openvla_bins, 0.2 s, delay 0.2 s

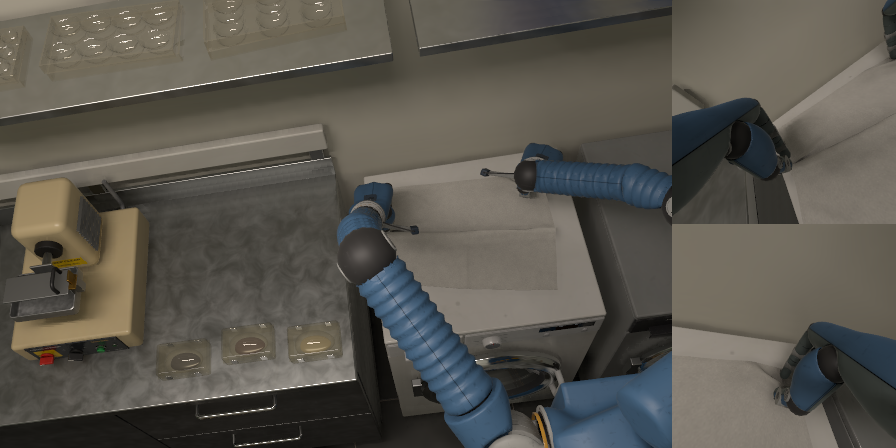R 569 -114 2076, 14 48 87, 45 -81 37, 8, tips 27 50 196, 29 99 198, 11 70 103, -18 67 92. L 139 0 2021, 15 47 87, -1 88 -47, 0, tips 26 -64 198, 31 -86 200, 11 -71 110, -18 -66 98. Camera 1847, -14 -48 -86

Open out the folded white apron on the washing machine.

128 128 128 128 128 128 6 129 131 127 129 125 127 128 128 128 128 129 128 128 128 128 128 128 128 0 128 128 128 128 128 128 128 128 128 128 128 128
